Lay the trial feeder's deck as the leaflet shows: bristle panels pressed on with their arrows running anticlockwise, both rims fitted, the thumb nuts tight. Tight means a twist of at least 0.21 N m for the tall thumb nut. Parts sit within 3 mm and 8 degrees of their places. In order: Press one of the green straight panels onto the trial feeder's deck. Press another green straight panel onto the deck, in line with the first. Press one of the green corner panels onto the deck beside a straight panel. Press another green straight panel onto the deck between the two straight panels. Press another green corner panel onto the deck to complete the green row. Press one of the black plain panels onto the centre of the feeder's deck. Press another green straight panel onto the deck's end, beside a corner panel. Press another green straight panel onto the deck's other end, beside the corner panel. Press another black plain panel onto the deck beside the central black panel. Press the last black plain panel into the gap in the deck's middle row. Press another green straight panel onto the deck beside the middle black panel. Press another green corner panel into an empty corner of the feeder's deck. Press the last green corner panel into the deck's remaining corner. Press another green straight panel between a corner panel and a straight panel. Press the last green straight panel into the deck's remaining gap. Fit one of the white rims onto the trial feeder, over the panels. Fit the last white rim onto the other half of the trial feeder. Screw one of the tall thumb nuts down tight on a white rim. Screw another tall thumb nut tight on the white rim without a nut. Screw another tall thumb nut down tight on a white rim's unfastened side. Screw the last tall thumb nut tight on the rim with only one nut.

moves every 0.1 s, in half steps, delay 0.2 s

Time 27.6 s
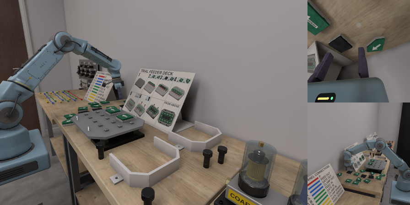C515 R444564520517599504473501596063e385486461

R543528559
R535520536
R520510517
hold
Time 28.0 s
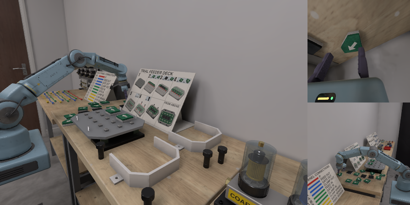C515 R452571538518598504476500597063e393505473

hold
hold
R501514499500502500500
R501528496
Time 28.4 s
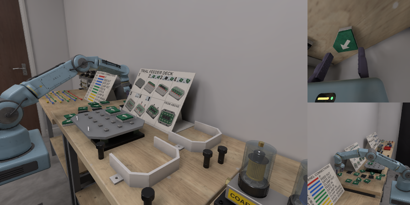C515 R455572540518598505476500597063e395510475

R501530496
R501522499
R500514500
R500506500500500500460
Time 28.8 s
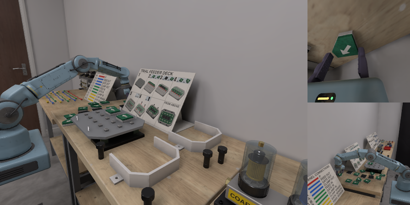C515 R455576540519598504477500597063e396511475

R499500499500500500460
R500498497500500500460
R501498499500500500460
R500500500500500500490
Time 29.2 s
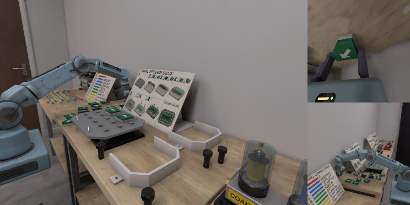C515 R455578540518598504477500597055e396511475

R500500500500500500490
R500500500500500500490
hold
R500500500
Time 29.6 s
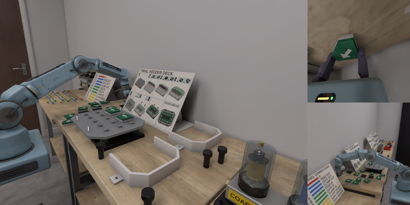C515 R455578539518598504477500597054e396511475

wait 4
R500476500
R496452496
R479448473500496500500
R461458449499492501500
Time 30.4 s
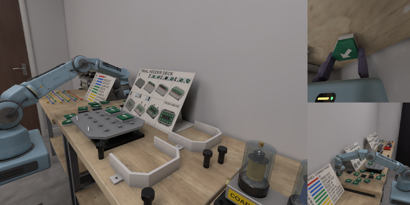C515 R455575539519598505477500597054e395509474

R454458427499488501500
R460460408497480503500
R468462389494470503500
R480466382494462503500
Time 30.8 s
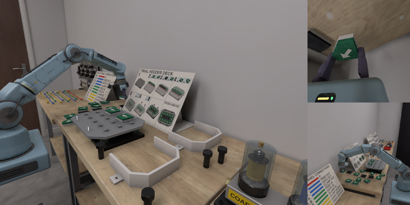C515 R449566529518598505472500596054e389494467

R492470380494458506500
R502474381494456506500
R509478380496452504500
R514480380496450504500
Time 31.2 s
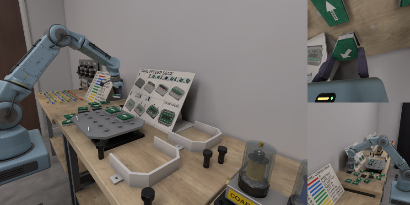C515 R444559504514599506447502585054e386475447

R521484381496450504500
R524486382499448504500
R526486383499448504500
R529488383499446504500
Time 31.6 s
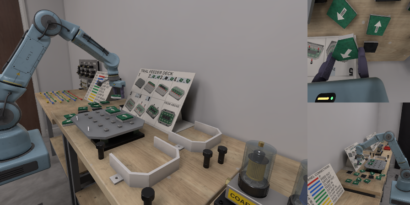C515 R447555478509599507419503559054e387466429

R531490386500444503500
R534492386503446503500
R536494385503444503500
R538498385503444503500
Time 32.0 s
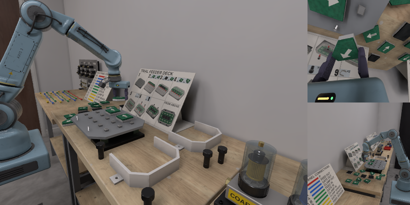C515 R453552452503600509403501522054e388463414

R541500387504444501500
R544502387504444501500
R544506387506444500500
R545512389506444500500
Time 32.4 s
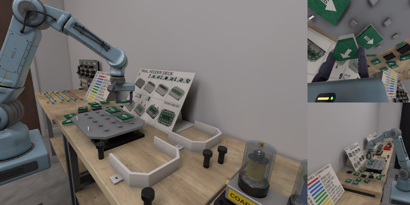C515 R461552427497599511402499481054e393463403

R542518400506448500500
R531524431506462500500
R516524459503478500500
R506514483
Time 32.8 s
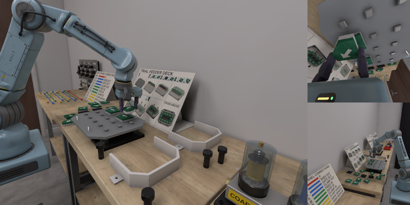C515 R471554403491599513418500443054e403468392

R501504496500498500500
R500500500
hold
R500502500
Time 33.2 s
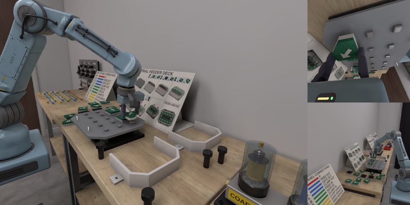C515 R473557398490599513424501435054e406470389

R500508500501498499500
R500514500
R500518500
R500520500
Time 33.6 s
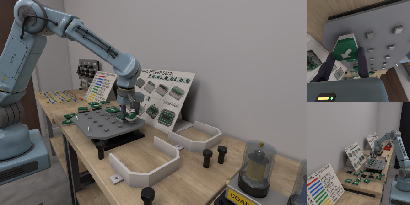C515 R473558398490599513425501434054e406470389

R499522501
R499524501
R500530500
R500530500
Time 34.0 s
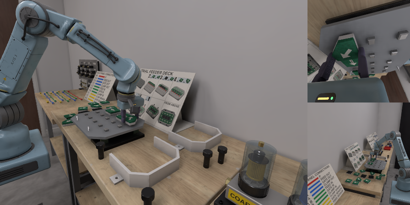C515 R473563398490599514425501434054e408472388

R500528500
R500522500
R500506500e504504510
R500496500
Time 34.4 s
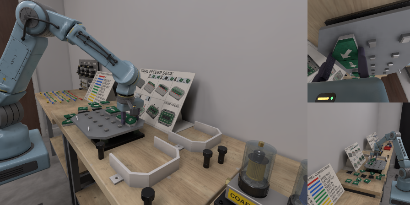C515 R473564398491599515425503434054e409472388

R500494500
hold
hold
R500494500499500501510
R500494500499500501506
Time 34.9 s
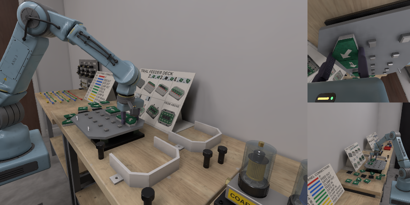C515 R473564398491599514425502434054e408472389

hold
hold
R500498500
R500494500
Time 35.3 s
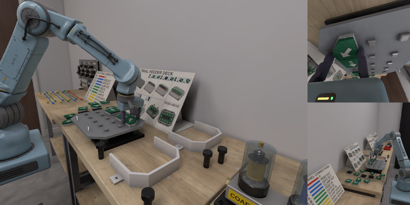C515 R473564398490599514425502434060e408472389

R499482499
R499464499
R493452515499506501500
R475458552496518501500
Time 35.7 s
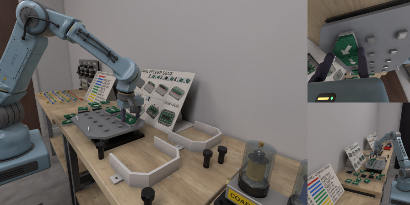C515 R473561398490599514425502434060e408471389

R459470587494528503503
R450484604494534503500
R448498607493536501500
R448506607493536501500
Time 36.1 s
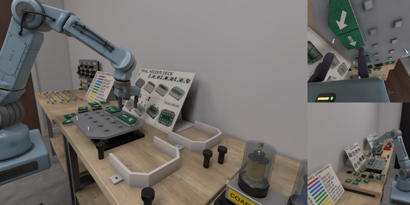C515 R465552414491599512414499450063e398465397

R449508605494538503500
R449510605494538503500
R448510607493536501500
R449512608493536501500
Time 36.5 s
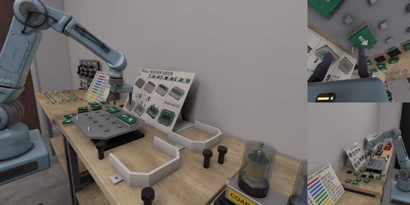C515 R455554435493599510404496473063e393463405

R449514605494536500500
R448514607494538500500
R448514607494538500500
R450516607494538500500
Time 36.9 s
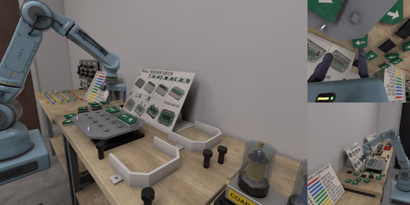C515 R444557459495600507400495500063e389463415

R449518608494536500500
R449518605496536499500
R449518605496538499500
R449520608496538499500
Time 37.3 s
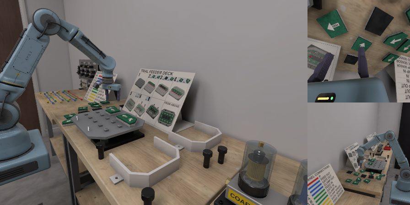C515 R432560482496600504404495528063e387466428

R450520607496536499500
R449522605497536500500
R449524605499536499500
R450526604497536497500
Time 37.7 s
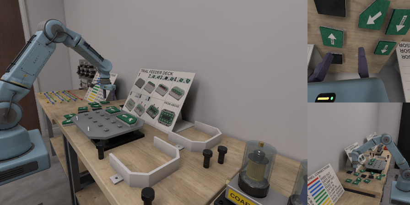C515 R421564506498600502416497554063e383472444

R453526596497532497500
R465524570499524499500
R481518541499516499500
R493508518
